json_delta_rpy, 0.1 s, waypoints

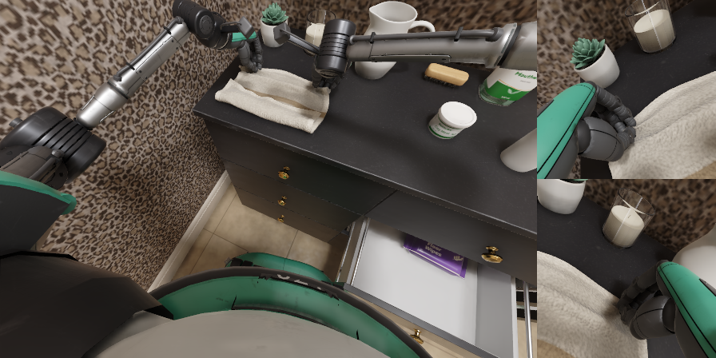R 615 19 867, 15 14 -98, 97 -21 12, 0, tips 15 50 119, 20 55 124, 4 56 124, -12 52 121, -28 54 109. L 650 199 866, 9 -19 -98, -97 21 -13, 0, tips 16 -46 121, 21 -60 125, 4 -57 124, -13 -54 121, -28 -55 109. Base. Head 14 55. Camera 131 17 1250, 43 14 -89, 24 -97 -4

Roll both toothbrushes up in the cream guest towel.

{"right": {"position": {"x": 0.6, "y": -0.1, "z": -1.3}, "rotation": {"roll": 0.0, "pitch": 0.1, "yaw": 0.0}, "thumb": {"thumb_x": 3.4, "thumb_y": 14.1, "thumb_z": -7.4}, "index": {"index_x": -0.4, "index_y": -13.3, "index_z": -6.0}, "middle": {"middle_x": 0.1, "middle_y": -6.2, "middle_z": -3.0}, "ring": {"ring_x": 0.0, "ring_y": 0.3, "ring_z": 0.0}, "little": {"little_x": 0.2, "little_y": 0.6, "little_z": 0.0}}, "left": {"position": {"x": -0.2, "y": 0.6, "z": -2.8}, "rotation": {"roll": 0.0, "pitch": 0.4, "yaw": 0.1}, "thumb": {"thumb_x": 1.9, "thumb_y": -20.0, "thumb_z": -10.0}, "index": {"index_x": -1.5, "index_y": 17.0, "index_z": -7.0}, "middle": {"middle_x": 0.7, "middle_y": 7.6, "middle_z": -3.0}, "ring": {"ring_x": 0.0, "ring_y": 0.7, "ring_z": -0.1}, "little": {"little_x": 0.1, "little_y": 0.5, "little_z": 0.0}}, "head": {"pan": -0.1, "tilt": -0.1}}
